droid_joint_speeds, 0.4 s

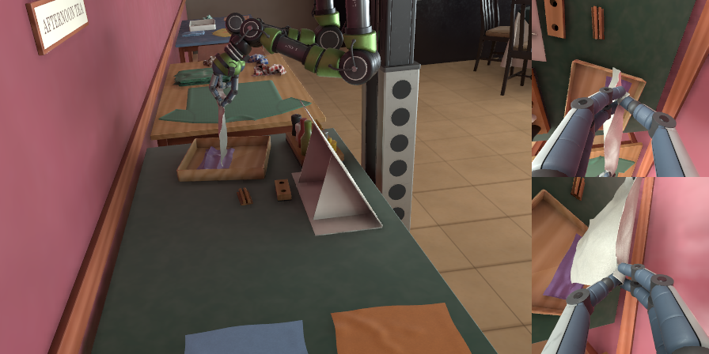R joints 6 -12 121 17 -108 -36, 452 -144 290, 54 57 -62, 60 25 76, 0, tips 0 -4 145, 12 5 147, -12 3 147. L joints -32 -11 122 -29 -67 -144, 454 62 292, 22 0 -98, 97 5 22, 0, tips 0 6 145, 12 -1 147, -12 -3 148. Torso joints 840. Base. Camera 469 1629 743, -8 -90 -42, -99 12 -7

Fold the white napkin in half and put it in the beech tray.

[0.02, 0.00, -0.01, 0.01, 0.00, -0.02, 1.00, 0.000, 0.000, 0.000, 0.000, 0.000, 0.000, 0.000, 0.000, 0.000, -0.02, 0.01, -0.01, -0.01, -0.01, 0.01, 1.00, 0.000, 0.000, 0.000, 0.000, 0.000, 0.000, 0.000, 0.000, 0.000, 0.000, -0.001, -0.002, 0.000]
